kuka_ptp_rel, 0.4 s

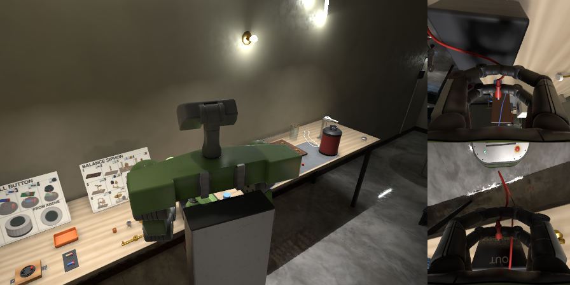R joints -26 -8 36 85 114 156 51, 414 -33 45, -6 0 -100, 4 100 0, 0, tips 18 -4 131, 18 6 131, -18 10 129, -18 -11 129. L joints -17 18 40 49 64 -118 -115, 583 -61 112, 3 -44 -90, 100 7 0, 0, tips 18 6 129, 18 -4 129, -18 -11 129, -18 10 129. Torso joints 742. Base. Camera -641 231 1085, 84 -30 -45, -34 -94 -1

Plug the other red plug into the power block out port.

R: PTP_REL {A1 0.66, A2 2.45, A3 -4.09, A4 0.93, A5 5.47, A6 -7.86, A7 5.06}
R: GRIP(0.3)
L: PTP_REL {A1 -0.29, A2 0.07, A3 -3.50, A4 -0.03, A5 -2.70, A6 4.75, A7 -3.69}
L: GRIP(0.5)
SET_torso({t1 1.8})
